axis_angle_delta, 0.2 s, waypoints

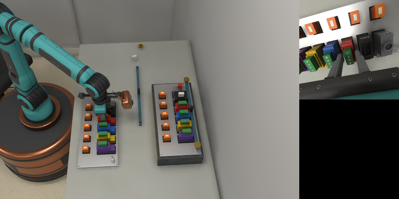R 480 -390 86, 0 0 -100, 11 99 0, 32. Camera 549 -1245 1338, 10 58 -81, 98 -17 0

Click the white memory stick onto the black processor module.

position: 0.3 0.5 2.3
